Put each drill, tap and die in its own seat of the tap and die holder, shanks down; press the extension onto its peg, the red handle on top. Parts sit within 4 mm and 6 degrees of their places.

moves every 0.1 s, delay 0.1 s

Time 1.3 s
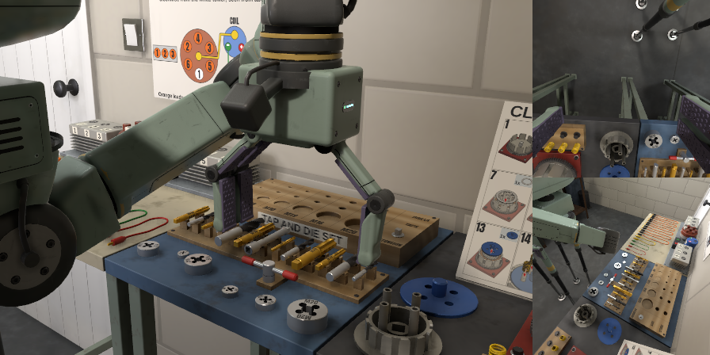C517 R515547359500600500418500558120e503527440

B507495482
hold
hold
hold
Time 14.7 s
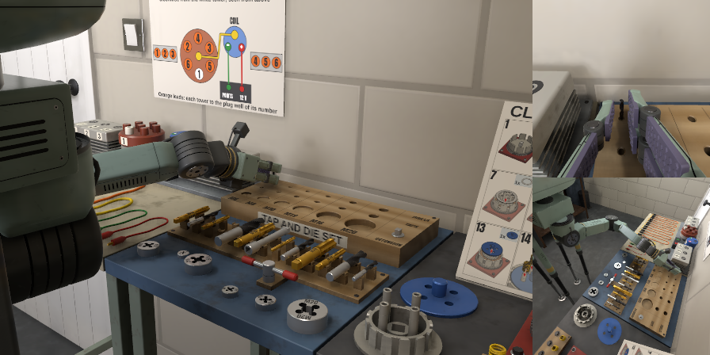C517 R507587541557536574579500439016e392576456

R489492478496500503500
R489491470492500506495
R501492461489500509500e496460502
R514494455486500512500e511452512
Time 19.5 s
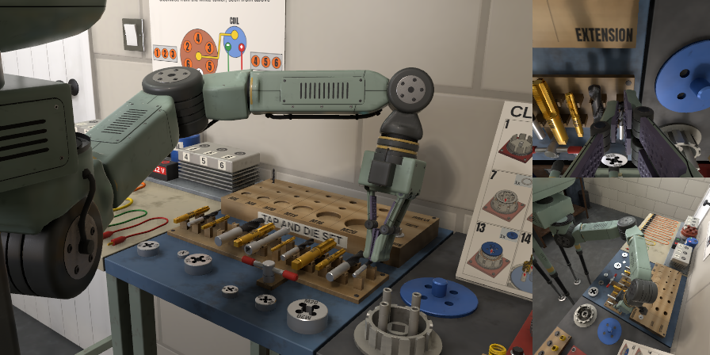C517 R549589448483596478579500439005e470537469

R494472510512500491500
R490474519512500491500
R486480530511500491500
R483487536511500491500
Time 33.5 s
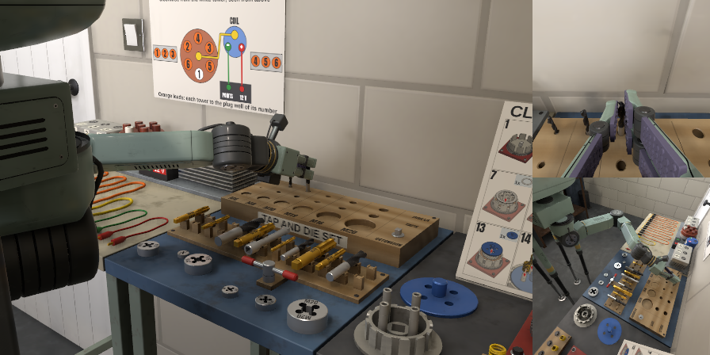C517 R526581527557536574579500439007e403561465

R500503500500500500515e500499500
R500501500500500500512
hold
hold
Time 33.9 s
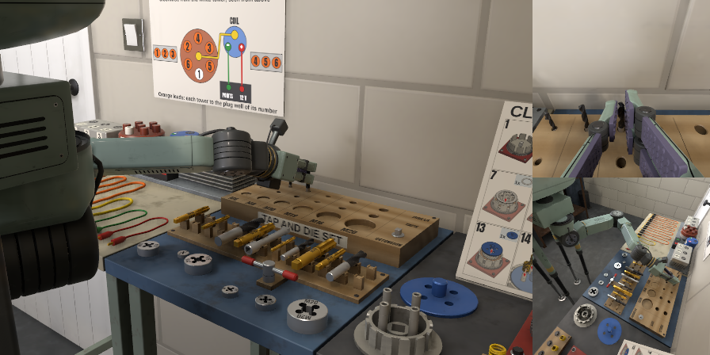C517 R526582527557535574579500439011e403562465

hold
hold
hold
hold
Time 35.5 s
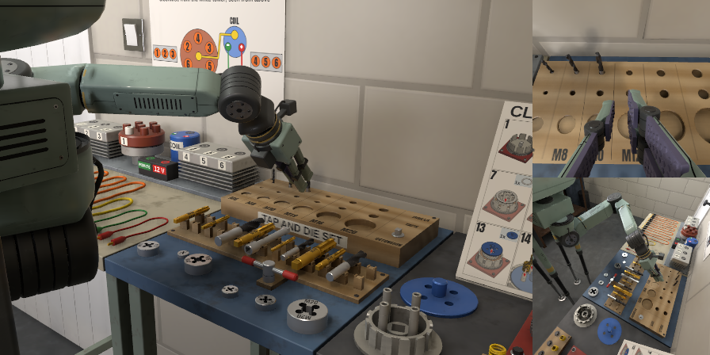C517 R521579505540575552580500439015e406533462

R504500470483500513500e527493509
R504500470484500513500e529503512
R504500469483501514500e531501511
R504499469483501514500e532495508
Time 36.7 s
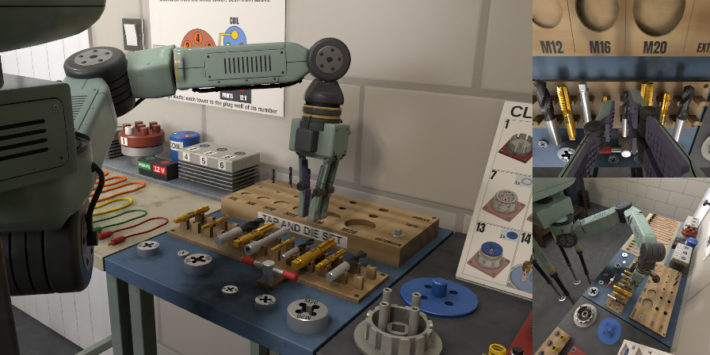C517 R525582470489598486579500439015e441530470

R500510497488500510500
R499505499493500505500
R499501500497500502500
hold
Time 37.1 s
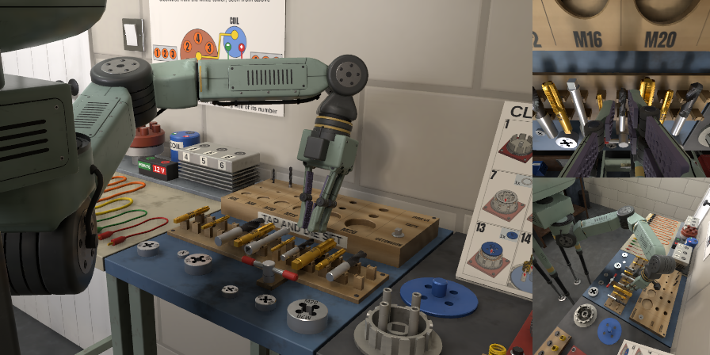C517 R525586469478593471579500439015e450533472

hold
R501506500
R501511500
R500514500501500500500
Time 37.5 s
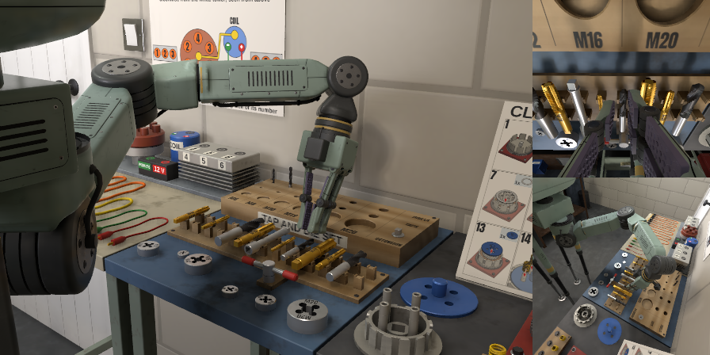C517 R526588469478593471579500439015e450535472

R500512500
R500510500
R501507500
hold
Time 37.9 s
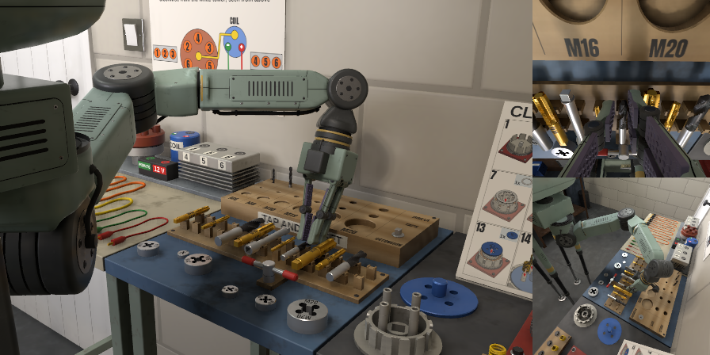C517 R526592469478593472579501439015e450536472

hold
R500500500500500499485
hold
R500500500500500500500
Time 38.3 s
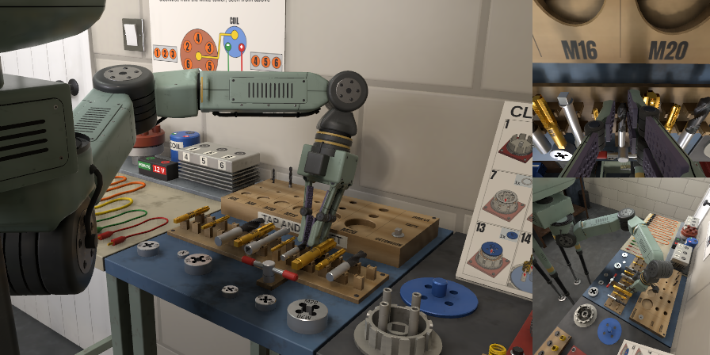C517 R526593469478594472579500439012e450536472

hold
hold
hold
hold
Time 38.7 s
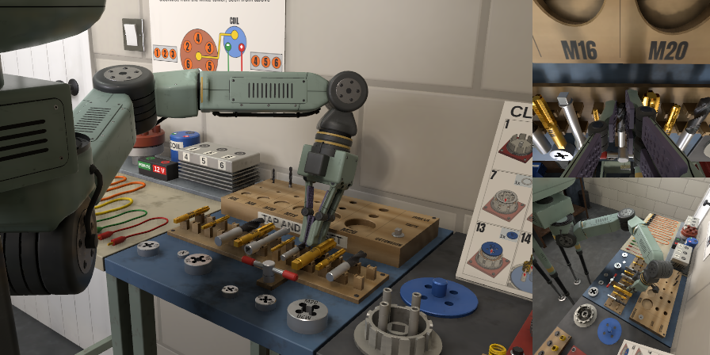C517 R526593469478593472579500439009e450536472

hold
R500499500
R500493499504500497500
R499485498508500494500
R498474499512500491500
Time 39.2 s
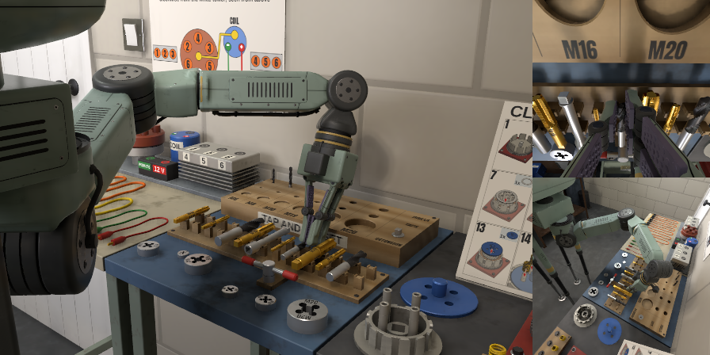C517 R526592469479594474579500439009e449536472

R498468501513500489500
R500467509515500488500
R502470518515500488500
R504476528515500488500e481500498
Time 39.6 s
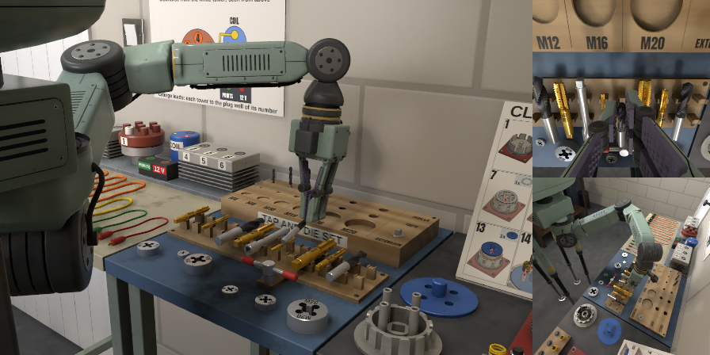C517 R525580470494600493579501439009e439526469

R506483535515500488500e482510502
R506489538515500488500e482509501
R505490537515500488500
R505490536516500487500
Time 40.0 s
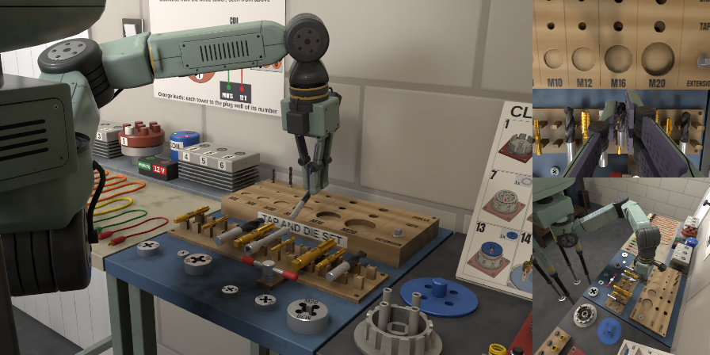C517 R527572483511598514579500439009e432527468

R505491535516500487500
R504493535516500488500
R503493535516500488500
R505494534516500488500
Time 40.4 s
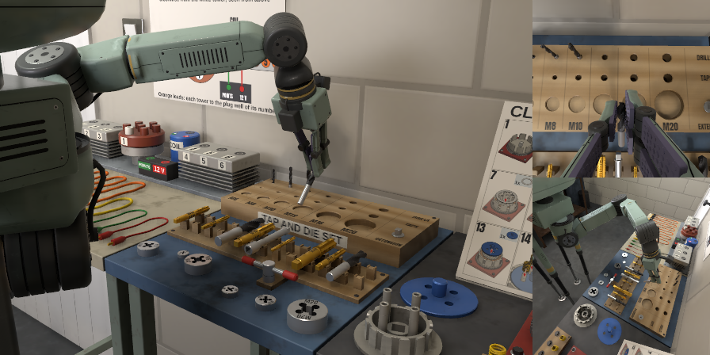C517 R529568500529588538579500439009e422529467

R507495532515500488500
R509497530515500488500
R511498527516500487500
R511500523516500487500
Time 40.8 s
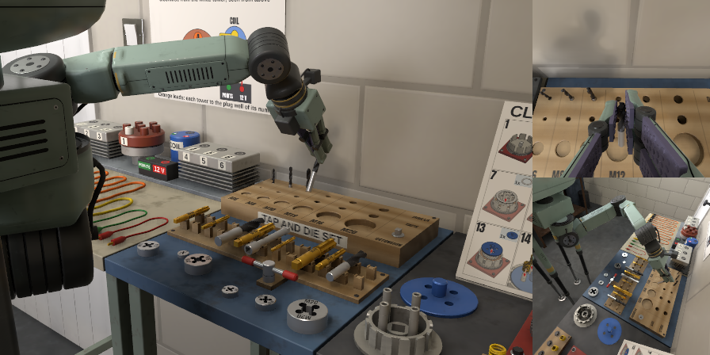C517 R532565513543571556579500439009e417534467

R511502517516500487500
R509506512516500487500
R506510507515500488500
R502513502512500491500
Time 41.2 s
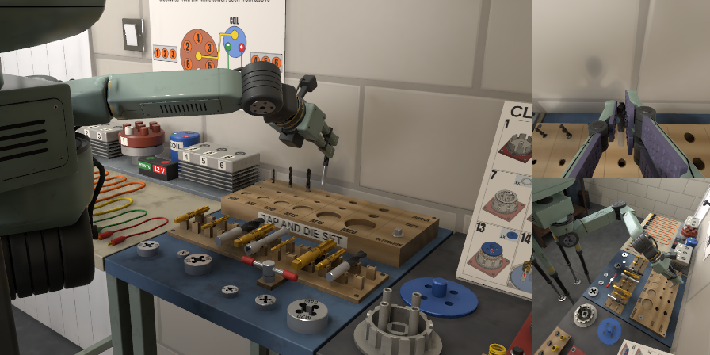C517 R536566520552551569580500439009e414542468

R500514499508500494500
R500512499504501497500
R500508500
hold
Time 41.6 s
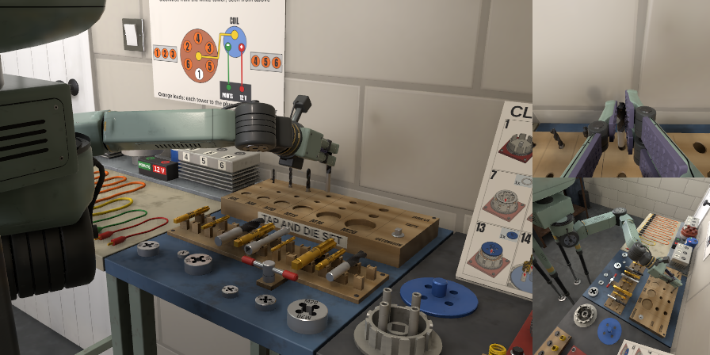C517 R536571520557536574579500439009e411553469

hold
R500500500
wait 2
R500501500
R500502500
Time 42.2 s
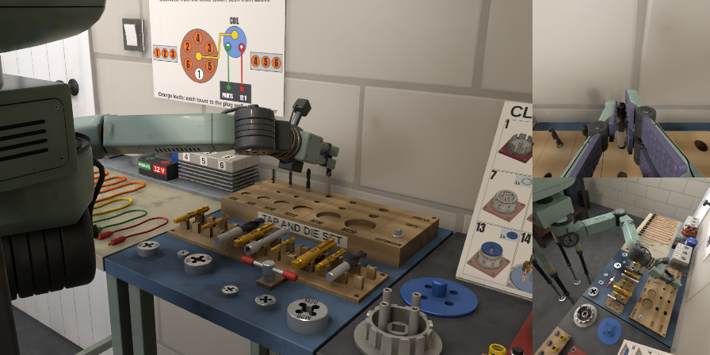C517 R536572520557536574579500439009e411554469

R501506499501500499500
R501509499
R500507500
hold
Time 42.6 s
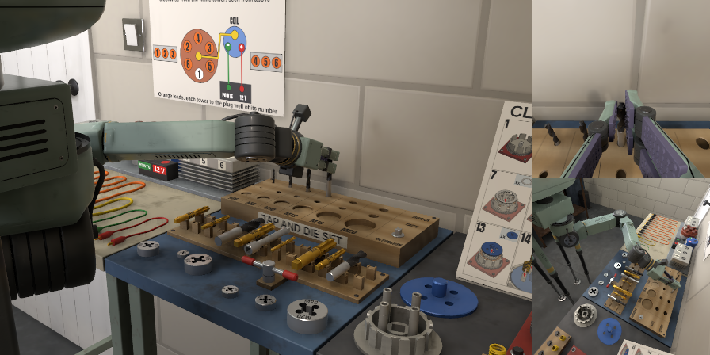C517 R537575520557535574579500439009e411556469

R500500500
hold
R500501500
R499505500
R499510500
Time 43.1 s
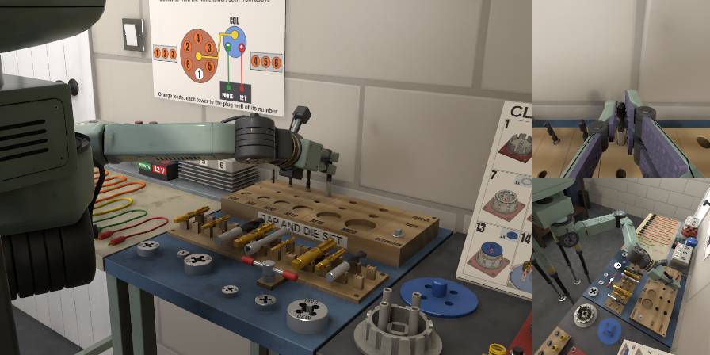C517 R537575520557535574579500439009e411557469

R500512500
R500511500e501503501
R500507500e501500502
R500503500500500501514e501499501
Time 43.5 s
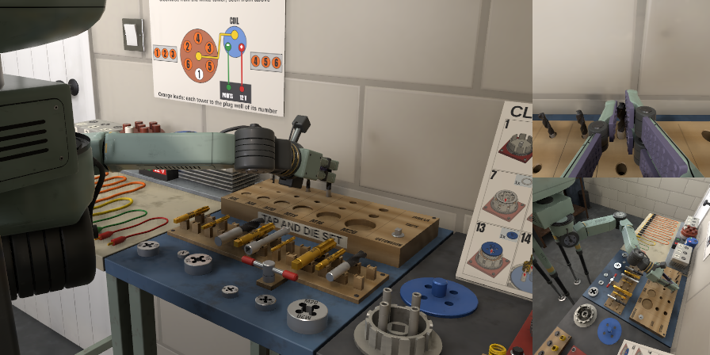C517 R537580520557535574579500439009e411560469

R500501500500500500512
R500500500500500500500
hold
hold
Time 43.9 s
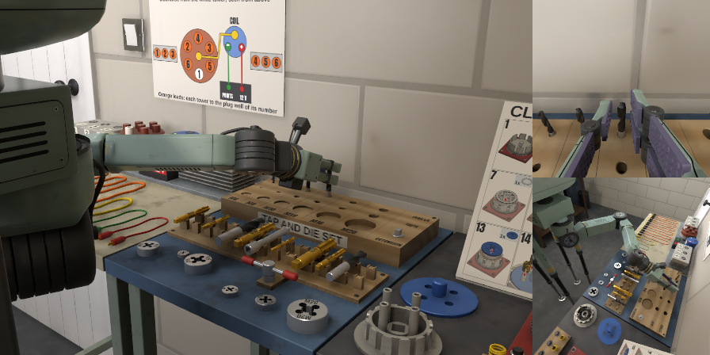C517 R536580520557535574579500439021e411560469

hold
R499500499
R496498495
R492495489499500501500
R489493482494500504500
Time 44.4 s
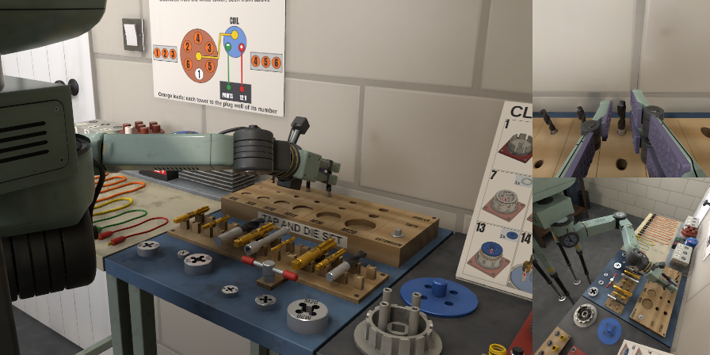C517 R535580519557536574579500439021e411560468

R488492475489500508500e495466496
R492493470486500511500e504459498
R497497467484500513500e512461500
R504501466483500513500e521465502
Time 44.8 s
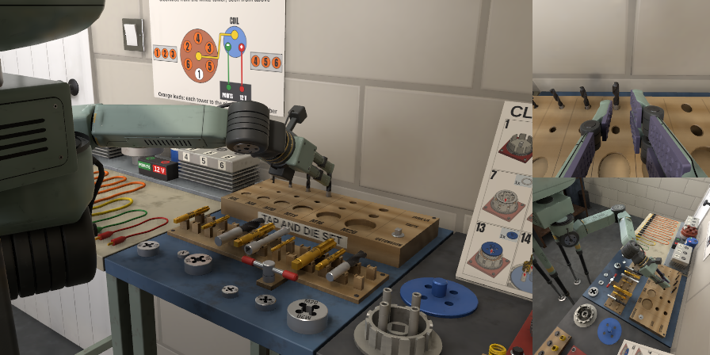C517 R531577508552553567579500439021e409549467

R509502466483500513500e528471504
R511501466483500513500
R510501466483500514500
R509501467483500513500
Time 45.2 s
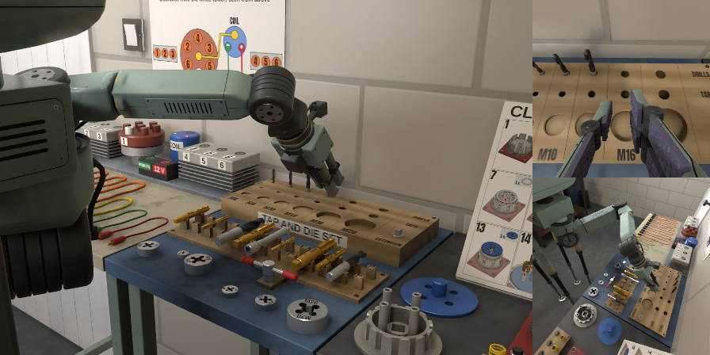C517 R535578492538578550579500439021e422535469

R509501467483500513500
R509500467484500513500
R509500467484500513500
R509501468484500513500
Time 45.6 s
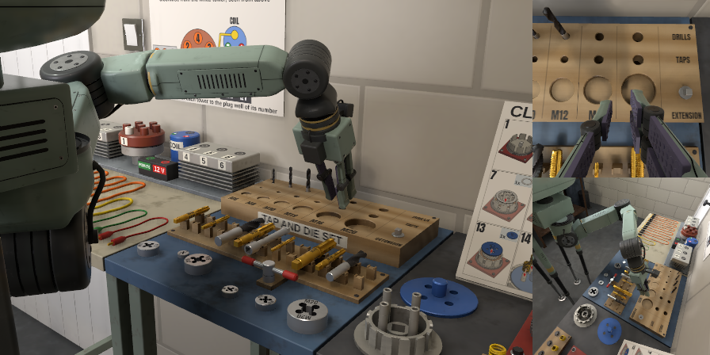C517 R538578480524592532579500439021e432531470

R509501467484500513500
R510501466484500513500
R510502466484500513500
R509506469484500512500
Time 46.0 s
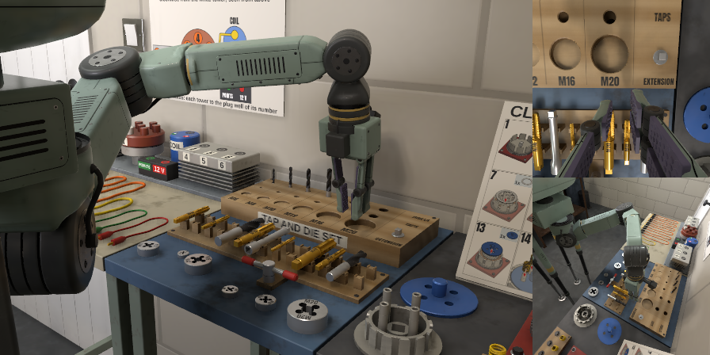C517 R543578465505600507579501439021e451530470

R507512471483500512500
R504516480483500513500
R502517487484500513500
R501515494486500511500e521512499
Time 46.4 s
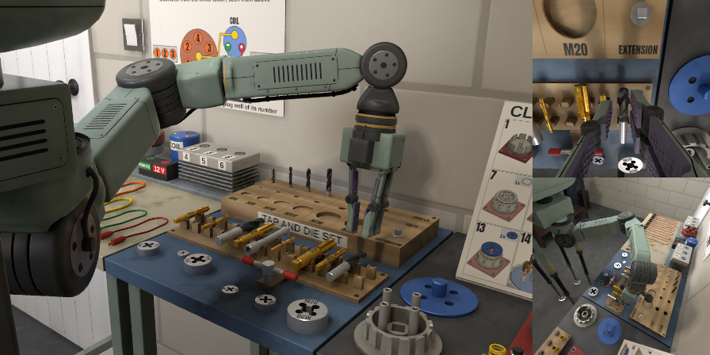C517 R545583456489598485579500439021e461534470

R499510498488500509500e516503497
R499505499493500506500e509499497
R500502500497500502500
hold
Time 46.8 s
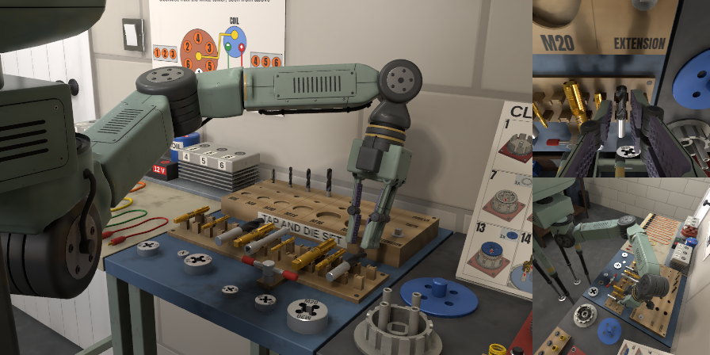C517 R545587455478593472579500439021e468537470

hold
R500505500
R499510500
R499512501
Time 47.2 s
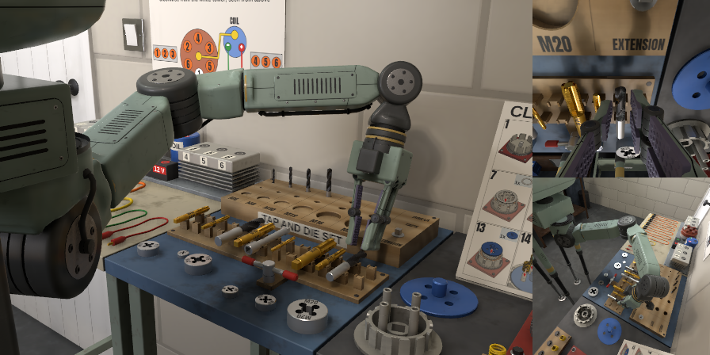C517 R545588455478593471579500439021e468537470

R499511501
R500509500
R500507500
hold
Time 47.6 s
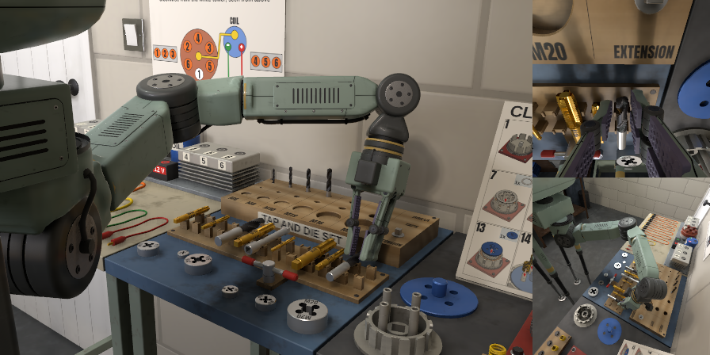C517 R545592455478593471579500439021e468539470

R499501500
R499500500501500500479
hold
hold
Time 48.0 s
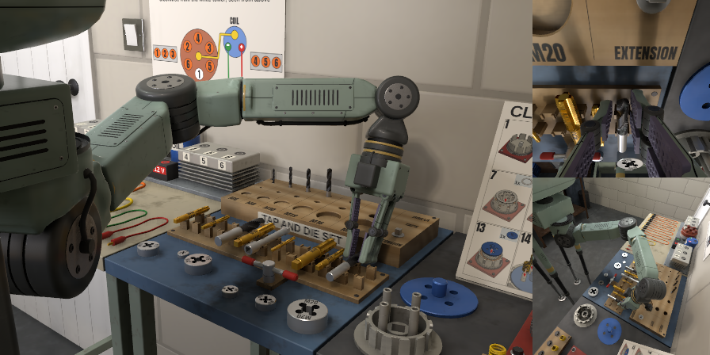C517 R544593455478594472579500439020e467540471

hold
R500500500
hold
hold
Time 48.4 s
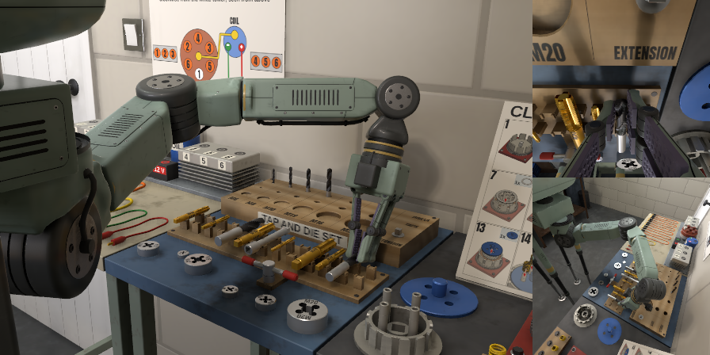C517 R544593455478594472579500439013e467539471

hold
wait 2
R500499500
R500492499503500497500
R499483499507500494500
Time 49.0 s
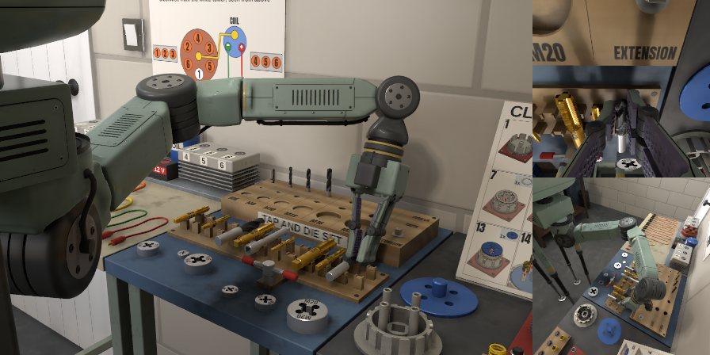C517 R544593455479594472579500439013e467539471

R498473499512500491500
R498466501514500489500
R499465509515500488500
R500468520515500488500
